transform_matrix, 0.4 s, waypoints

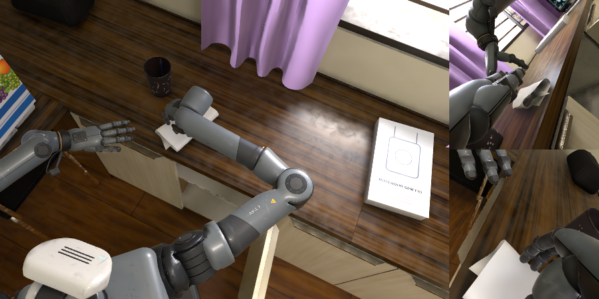R 532 -301 844, -13 -9 -99, 86 49 -16, 73, tips 17 2 123, 28 91 125, 6 91 125, -17 92 121. L 549 -66 817, 17 -45 -87, 12 89 -44, 28, tips 58 -103 74, 33 -142 96, 6 -153 101, -22 -144 97. Camera -48 -201 1883, 39 -19 -90, -33 -94 5
right matrix: -0.498 0.857 -0.130 0.532 0.867 0.490 -0.089 -0.301 -0.013 -0.157 -0.988 0.844; gripper: 0.073; thumb: 0.017 0.002 0.123; index: 0.028 0.091 0.125; middle: 0.006 0.091 0.125; ring: -0.017 0.092 0.121
left matrix: -0.978 0.121 0.172 0.549 0.030 0.890 -0.454 -0.066 -0.208 -0.439 -0.874 0.817; gripper: 0.028; thumb: 0.058 -0.103 0.074; index: 0.033 -0.142 0.096; middle: 0.006 -0.153 0.101; ring: -0.022 -0.144 0.097

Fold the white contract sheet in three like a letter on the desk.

right matrix: -0.498 0.866 -0.039 0.535 0.867 0.497 -0.029 -0.277 -0.006 -0.048 -0.999 0.823
left thumb: 0.058 -0.103 0.073; middle: 0.006 -0.153 0.102
